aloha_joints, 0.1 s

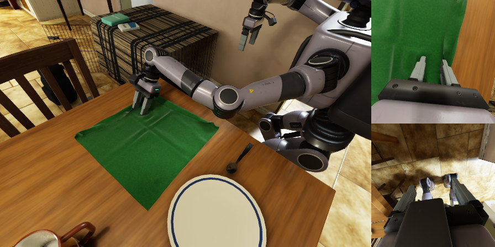R joints 103 6 -85 86 103 -97 81, 403 18 889, 0 0 -100, 0 -100 0, 94. L joints 63 57 -47 62 -138 97 86, 500 616 779, 2 44 -90, 100 4 4, 38. Torso joints 207. Camera 40 888 1278, 42 -51 -75, -73 -68 6
[1.106, 0.999, -0.823, 1.082, -2.414, 1.688, 1.504, 0.40, 1.803, 0.101, -1.486, 1.494, 1.794, -1.693, 1.418, 1.00, 0.207]

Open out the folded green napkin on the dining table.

[1.139, 0.960, -0.838, 1.011, -2.433, 1.682, 1.475, 0.48, 1.803, 0.100, -1.486, 1.492, 1.794, -1.694, 1.416, 1.00, 0.207]
